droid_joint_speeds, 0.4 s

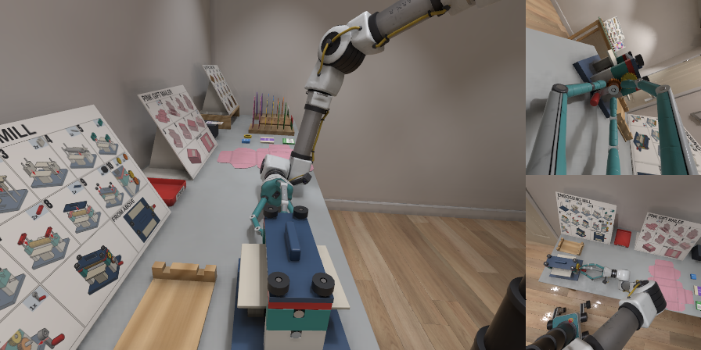R joints 46 60 -123 69 34 77 67, 426 -274 61, 34 94 -6, 78 -24 58, 34, tips 0 -23 199, 20 12 199, -20 12 199. Torso joints 466. Base. Camera 633 127 364, -34 -86 -38, -93 35 5

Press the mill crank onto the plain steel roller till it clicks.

[0.08, 0.31, 0.01, 0.07, -0.18, 0.16, 0.13, 0.81, 0.000, 0.000, 0.000, 0.000, 0.000, 0.000, 0.000, 0.000, 0.000, 0.000, 0.000, 0.000, 0.000]
